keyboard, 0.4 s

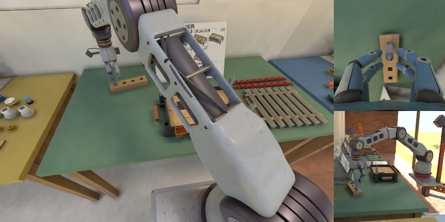R -273 407 606, 0 100 0, -37 0 93, 30, tips 18 -23 147, 18 23 147, -18 23 146, -18 -23 147. Base. Camera 503, 0 76 65, 100 0 0

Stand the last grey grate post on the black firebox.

> x17 thumb 0 9 0 index 0 -7 0 middle 0 -8 0 ring 0 7 0
